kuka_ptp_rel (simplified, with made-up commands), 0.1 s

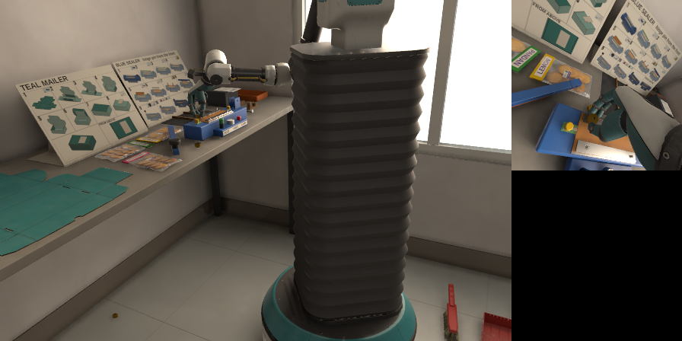R joints 5 12 90 -16 -72 53, 453 -382 866, 0 1 -100, 65 -76 0, 16, tips 15 32 124, 24 62 126, 7 63 125, -10 41 60, -21 40 54. Torso joints 459. Base. Camera 395 1231 1277, -9 -92 -38, -99 11 -5

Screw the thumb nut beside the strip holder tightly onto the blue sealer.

PTP_REL {A1 3.47, A2 -1.61, A3 -4.52, A4 -3.79, A5 -5.64, A6 9.95}
GRIP(0.8)
SET_ring({ring_x 0.1, ring_y -0.2, ring_z 1.4})
